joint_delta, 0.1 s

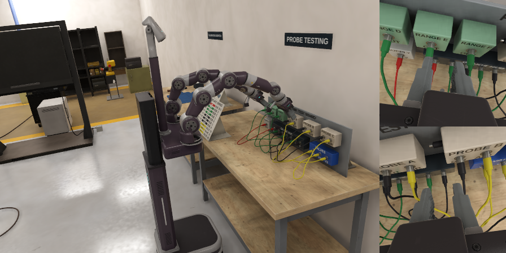R joints 9 31 18 66 9 32 -16, 665 -262 278, 55 1 -84, 1 -100 0, 28. L joints -21 20 44 52 -38 24 51, 664 19 278, 72 0 -69, 0 -100 0, 28. Torso joints 735. Base. Camera -308 -1599 867, 24 90 -35, 95 -29 -10

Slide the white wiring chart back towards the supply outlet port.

R500501500500499500501500 L500501500500501500499500 B493560500
